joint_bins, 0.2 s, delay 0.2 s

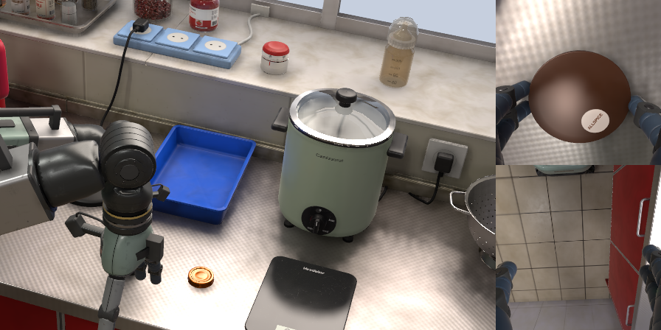R joints -27 108 185 0 -108 -63, 564 88 284, 0 0 -100, 0 100 0, 126, tips 0 -75 146, 12 74 147, -12 74 147. L joints 43 80 46 0 -78 79, 391 490 16, 3 2 -100, 53 -85 0, 100, tips 0 61 146, 12 -56 147, -12 -57 147. Torso joints 630. Camera 873 -632 1063, -19 80 -57, 96 28 9

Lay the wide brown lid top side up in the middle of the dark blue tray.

128 128 128 128 128 128 255 128 128 128 128 128 128 128 128 128 132 144 137 128 112 124 171 128 128 128 128 128 128 128 128 128 128
